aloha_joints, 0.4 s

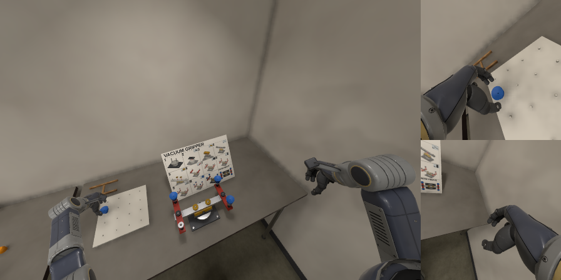R joints 82 51 -54 123 43 -105 27, 393 -390 366, 0 0 -100, 92 -39 0, 44, tips 15 18 124, 24 76 125, 6 76 125, -10 40 66, -22 39 59. L joints 50 35 -14 49 23 -49 -26, 524 544 66, 0 0 -100, -94 -34 0, 56, tips 15 -11 125, 24 -82 125, 6 -83 125, -10 -40 66, -21 -40 59. Torso joints 777. Base. Camera 120 -5 801, 79 -5 -61, -7 -100 0
[0.872, 0.605, -0.247, 0.861, 0.407, -0.850, -0.453, 0.59, 0.015, -0.011, 0.125, 0.024, -0.082, 0.125, 0.006, -0.083, 0.125, -0.010, -0.040, 0.066, -0.021, -0.040, 0.059, 1.434, 0.893, -0.935, 2.146, 0.743, -1.839, 0.476, 0.46, 0.015, 0.018, 0.124, 0.024, 0.076, 0.125, 0.006, 0.076, 0.125, -0.010, 0.040, 0.066, -0.022, 0.039, 0.059, 0.777, 0.000, 0.000, 0.000]

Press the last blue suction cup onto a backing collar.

[0.867, 0.607, -0.246, 0.830, 0.415, -0.822, -0.466, 0.59, 0.015, -0.011, 0.125, 0.024, -0.083, 0.125, 0.006, -0.083, 0.126, -0.010, -0.040, 0.065, -0.021, -0.040, 0.059, 1.434, 0.893, -0.935, 2.146, 0.743, -1.839, 0.476, 0.46, 0.015, 0.018, 0.124, 0.024, 0.076, 0.125, 0.006, 0.077, 0.125, -0.010, 0.040, 0.066, -0.021, 0.039, 0.059, 0.777, 0.000, 0.000, 0.000]
